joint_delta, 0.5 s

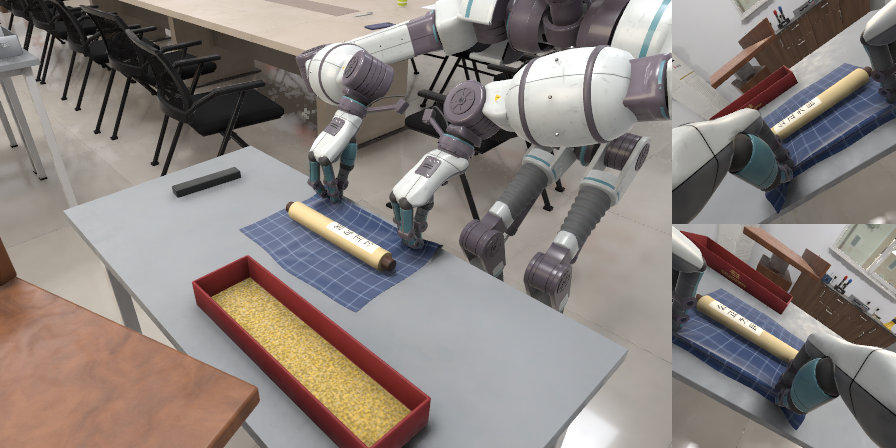R joints 93 52 -59 128 42 -89 64, 678 -161 811, 0 0 -100, 100 0 0, 0, tips 21 48 154, 29 64 155, 6 61 154. L joints -38 141 64 126 52 -70 97, 676 61 810, 0 0 -100, -100 0 0, 0, tips 22 -49 153, 31 -64 155, 6 -58 153. Torso joints 281. Base. Camera 1303 581 1363, -54 -64 -55, -76 65 -2

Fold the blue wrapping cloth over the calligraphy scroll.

R491510503530498488515500t505531487i499478490m501493496 L496491505528493483513500t503471488i497521491m501507496 T501 B500500500
